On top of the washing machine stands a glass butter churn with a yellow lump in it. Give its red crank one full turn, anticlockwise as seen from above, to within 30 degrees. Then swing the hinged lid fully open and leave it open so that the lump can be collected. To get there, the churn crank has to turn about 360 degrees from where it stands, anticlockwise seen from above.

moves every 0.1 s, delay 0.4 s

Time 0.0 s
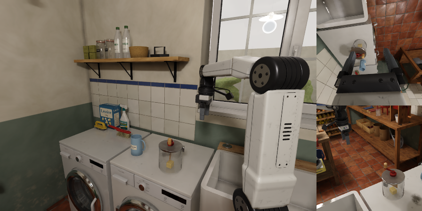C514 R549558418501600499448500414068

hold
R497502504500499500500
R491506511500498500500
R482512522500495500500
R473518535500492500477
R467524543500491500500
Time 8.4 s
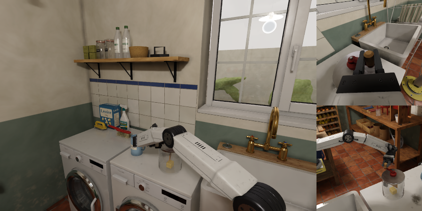C514 R518608462599503517517500401020

R517488497504501524500
R519489497505501525500
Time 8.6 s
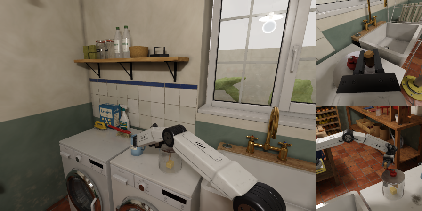C514 R519608462598505518518501402020

R521490497505501525500
R522492497504501525500
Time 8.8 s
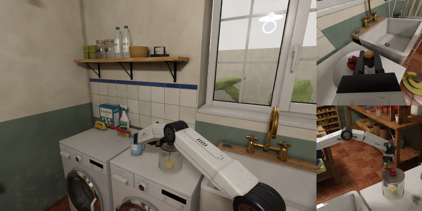C514 R520607462597514518518504402020

R522494497504501525500
R522496496505501525500
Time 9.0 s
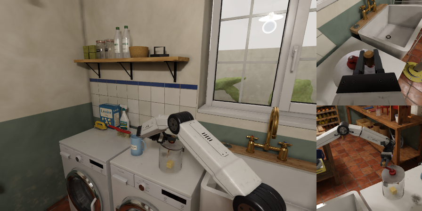C514 R523605461593531519517510402020

R522498496505501525500
R522500497505501525500
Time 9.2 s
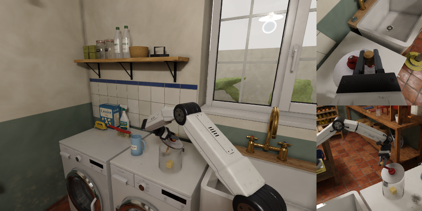C514 R527603461586547520514516402020

R522503497505501525500
R522505497505502525500
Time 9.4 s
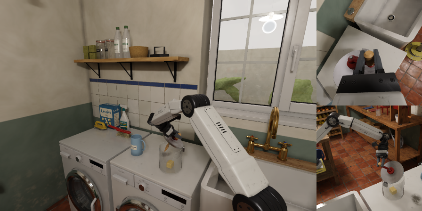C514 R531601460575562522511521403020

R521508497504502525500
R521510498504502526500
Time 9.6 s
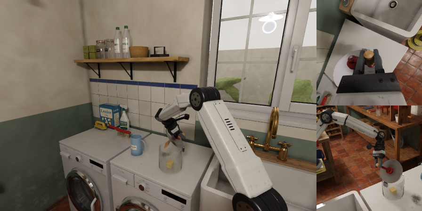C514 R535601459563574524507526404020

R519512498504501526500
R517514498504501525500
